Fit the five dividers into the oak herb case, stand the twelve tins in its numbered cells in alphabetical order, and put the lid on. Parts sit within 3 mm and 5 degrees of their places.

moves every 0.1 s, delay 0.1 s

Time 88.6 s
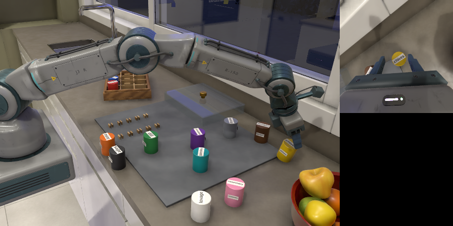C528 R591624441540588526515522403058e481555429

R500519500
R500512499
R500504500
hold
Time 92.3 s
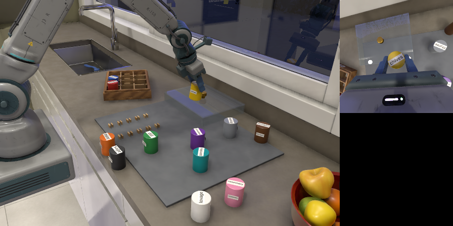C528 R520607508532589532551512415045e438503455

R458500540497493500500
R458500539497493501500
R458500538498494501500
R458500539498494500500
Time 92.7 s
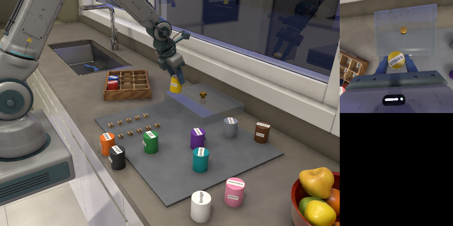C528 R502607525529591531559509420045e429501464

R458500539498494499500
R457500540499493499500
R457500540499493499500
R457500540500493499500
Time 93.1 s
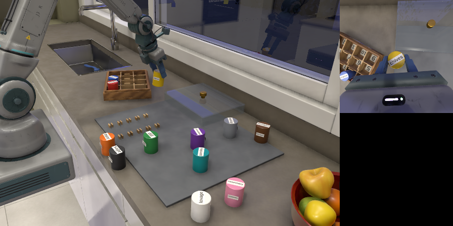C528 R484607542527591532567506426045e421501472

R458500541500494498500
R458499541501494498500
R458499540501493498500
R458499539501493497500
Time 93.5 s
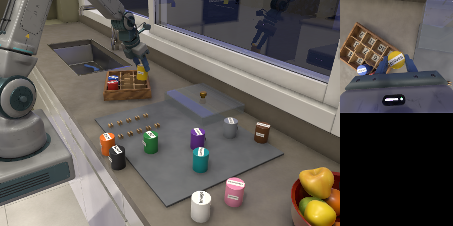C528 R466607560526590535573505432045e412503480

R459499540502494497500
R458501541502494497500e474509522
R459502540502493497500
R460504538501493497500
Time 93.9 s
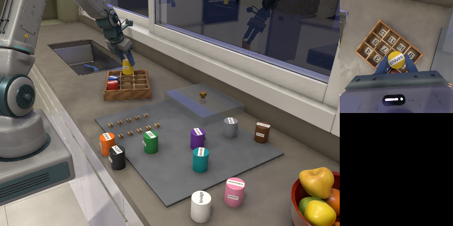C528 R448608577526588539580503440045e402506489

R464505535501494498500
R471506528501496498500
R479505519501497499500
R489503509
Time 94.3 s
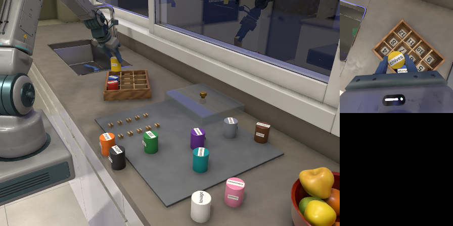C528 R434610590526587542584500446045e395511496

hold
hold
hold
R500513500500500499500
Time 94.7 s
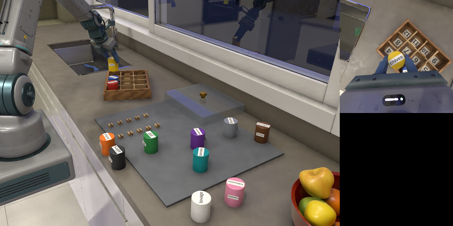C528 R433610592526587542585501447045e395512496

R500526500
R500533500
R500530500
R500525499
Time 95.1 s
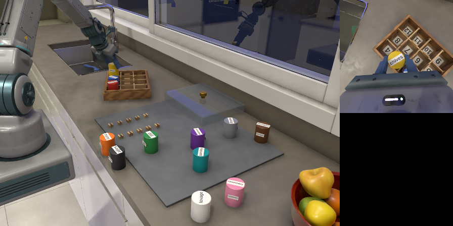C528 R433621592527587542585500447045e394517502

R500519499
R500512500
R501506500
R500502500
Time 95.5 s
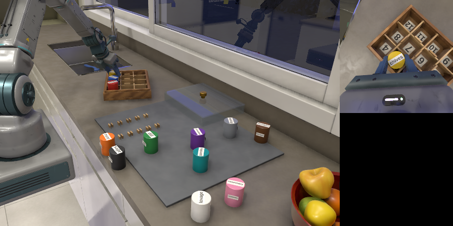C528 R433628592527587542585500447045e394520504

hold
hold
R500502499499500500514
R500502499499500500510
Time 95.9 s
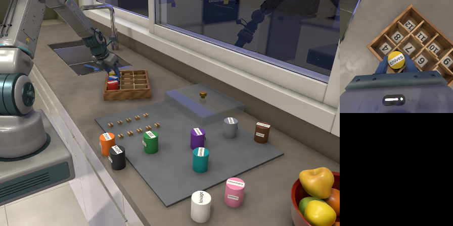C528 R433628592527586543585500447045e394520505

hold
R500499500
R500489500
R500471500
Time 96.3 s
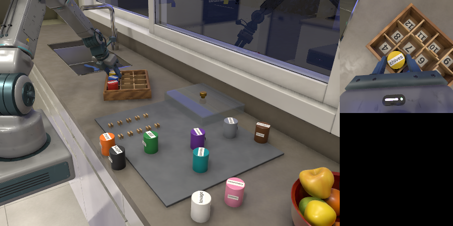C528 R433629592527587542585499447055e394519504

R505460491
R514462477499500501500
R523474464497500502505
R529488456497500502500
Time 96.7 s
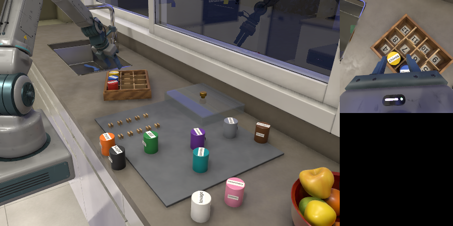C528 R436614586526587541585500447056e398509493

R531497452497500502500
R531500451497500502500
R531500451496500502500
R531501451496500502500
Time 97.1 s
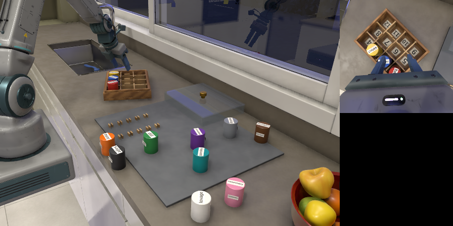C528 R449612565524590537585500447060e408502481

R532501451496500502504
R532501451497500503500
R531501451497500503500
R531501451496500502500
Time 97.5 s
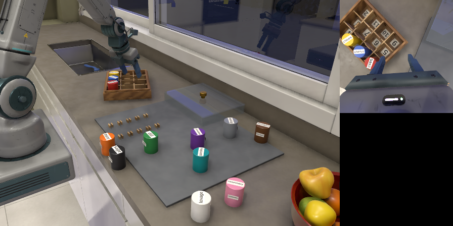C528 R463612544521592533585500447064e417498469

R530501451496500502500
R530501450496500502500
R529500449497501502504
R528499448497500502500
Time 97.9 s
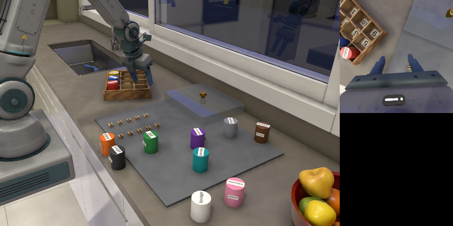C528 R475613523518594528585499447064e423496458

R526499447496500502500
R524500446496500502500
R521501445496500502500
R519500445497500502500
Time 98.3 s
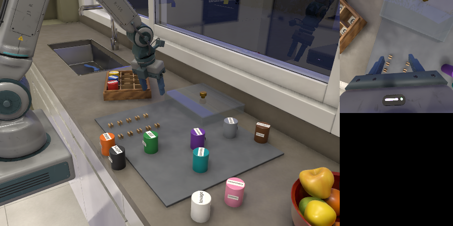C528 R486613500515596523585499447068e426495448

R515500444497501502500
R510500442496501502500
R503500441496500502505
R496500442497500502500
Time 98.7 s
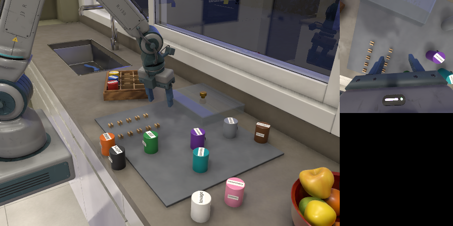C528 R491613476512597519585500447068e425494439

R488501446497500502500
R480503452497500501497
R481509466498500501500
R489518483
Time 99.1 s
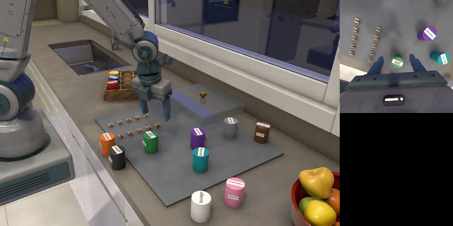C528 R485614454510598515585499447073e420492434

R497519495
R500511500
hold
hold
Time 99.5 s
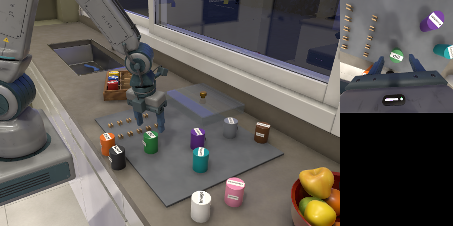C528 R484619452510598515585500447070e424493433

hold
hold
hold
R500512500500500500503
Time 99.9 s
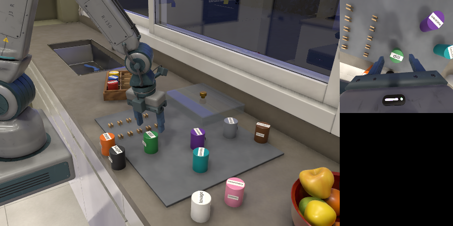C528 R484619452510598515585500447070e423493433

R500524499500500500489
R501526499
R500520499
R499511500
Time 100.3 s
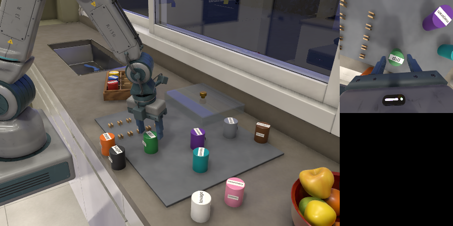C528 R484628452510598515585500447059e432497433

hold
hold
R500500500500500500476
hold
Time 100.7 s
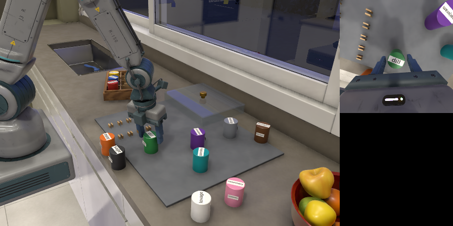C528 R484630452510598515585500447059e433497433

hold
hold
R500498500
R499489500
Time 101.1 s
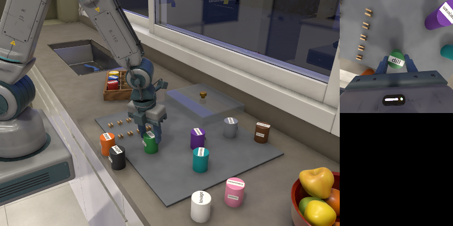C528 R484630452510598515585500447045e433497433

R499479500
R500471500
R500471500
R500481500
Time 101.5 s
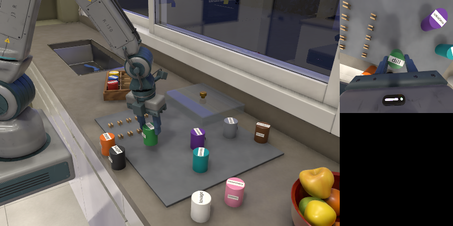C528 R484619452510598515585500447045e423493433

R500493500
hold
hold
R499483504
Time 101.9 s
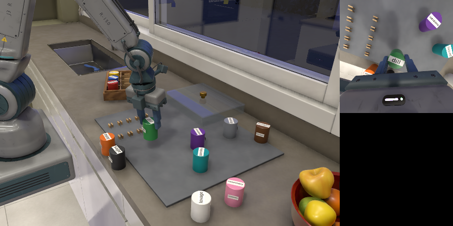C528 R484617452510598515585500447045e422493433

R496469511
R490473528500499500500
R485488545500497500500
R483497553500497500500
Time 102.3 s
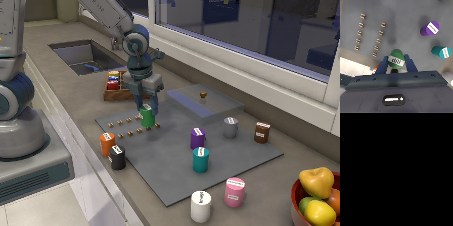C528 R480608463510598515586499448045e413490436

R481500554500497500500
R480499553
R481499554501498500500
R481500554501497500500
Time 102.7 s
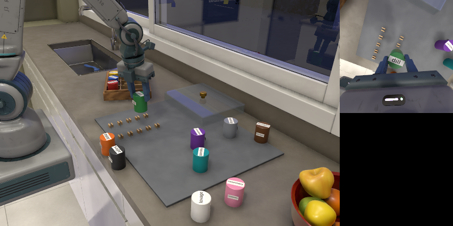C528 R472607486509598515587499451045e412490442

R481500554500497500500
R481500554500497500500
R481500554501497500500
R481499553501497500500
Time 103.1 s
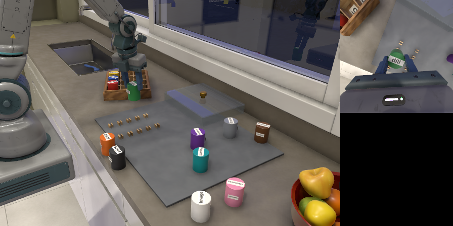C528 R464608509509598515589499455045e415492450

R481499553
R481499553500497500500
R481500553500497500500
R481500553501497500500
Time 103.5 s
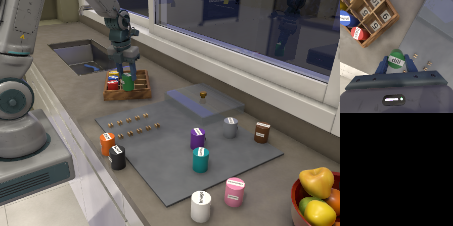C528 R456607531508598515591499459045e418496461

R482500554501497500500
R481500554
R481500553500498500500
R481500553500497500500
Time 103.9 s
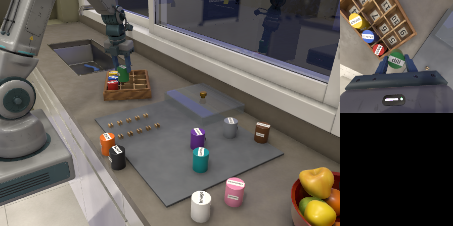C528 R448607554507598516592499462045e420502475

R482500553501497500500
R482500554501497500500
R482501554501497500500
R481501554501497500500
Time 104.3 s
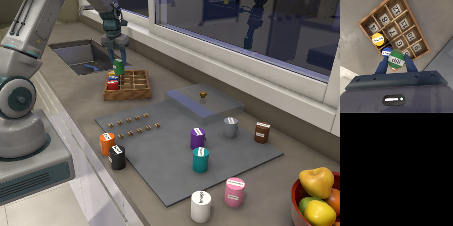C528 R440608577507598516594499466045e420512490

R481502553500497500500
R482504551500498500500
R484506547501498500500
R487506537
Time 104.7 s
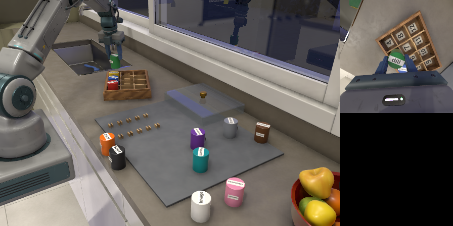C528 R433609599506599516595499469045e418527506

R490505526501499500500
R494503513
R498501504
hold
